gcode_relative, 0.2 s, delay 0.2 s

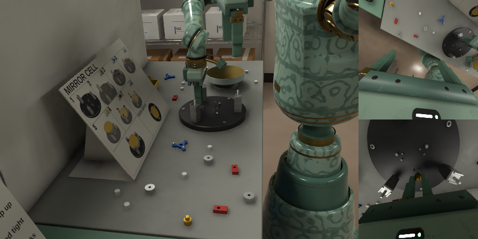R 409 -18 61, 0 0 -100, 26 97 0, 17. L 352 297 343, 0 0 -100, 0 -100 0, 110. Base. Camera 494 1086 587, -1 -88 -48, -100 5 -8

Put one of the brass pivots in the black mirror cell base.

T1 G91 G1 X0.3 Y0.1 Z-2.5 A0.0 B0.0 C0.0 S0.0
